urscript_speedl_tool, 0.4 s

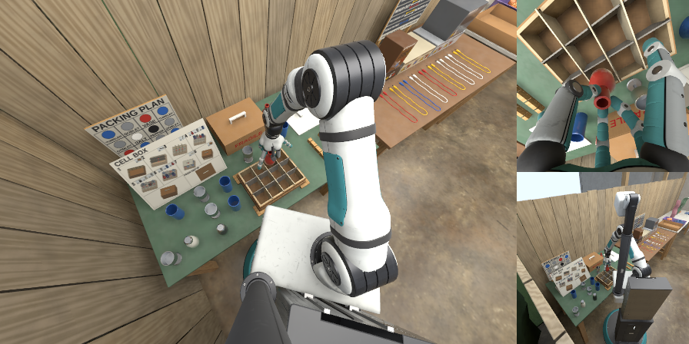R 58 805 481, 0 100 0, -62 0 78, 19, tips 0 -18 146, 89 -29 145, 10 14 147, -10 14 146, -100 -33 140. Base. Camera 965, 0 90 43, 100 0 0

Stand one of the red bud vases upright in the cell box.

speedl(in_tool([-0.001, 0.001, 0.022, 0.00, 0.00, 0.00]), a=5)
rq_move(248)
set_thumb([0.000, 0.000, 0.000])
set_index([0.000, 0.000, 0.000])
set_middle([0.000, 0.000, 0.000])
set_ring([0.001, 0.003, 0.001])
set_little([0.000, 0.000, 0.000])
set_base([0.000, 0.000, 0.000])
